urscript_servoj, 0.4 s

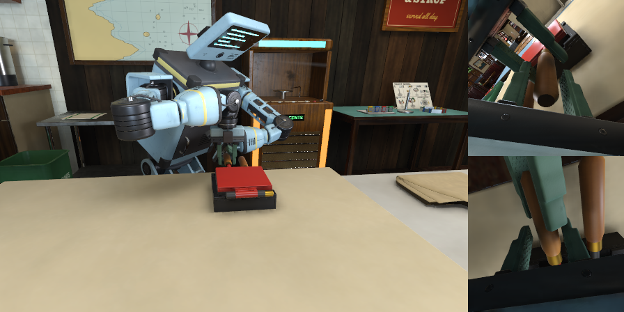R joints 115 51 -83 133 90 -95 -50, 375 -194 64, 0 -1 -100, 75 67 -1, 38. L joints 92 5 -111 121 -36 -75 -145, 358 -172 61, 67 -74 0, -39 -35 -85, 38. Torso joints 371. Base. Camera 901 -883 373, -55 77 -32, 81 59 0
servoj([2.0090, 0.8882, -1.4461, 2.3215, 1.5789, -1.6586, -0.8691]) # right
rq_move(168) # right
servoj([1.6140, 0.0835, -1.9375, 2.1174, -0.6270, -1.3130, -2.5252]) # left
rq_move(166) # left
set_torso([0.371])
set_base([0.000, 0.000, 0.0000])

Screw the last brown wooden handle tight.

servoj([1.3985, 0.1488, -1.7712, 2.1176, -0.6852, -1.1599, -2.0435]) # left
set_base([0.000, 0.000, -0.0003])
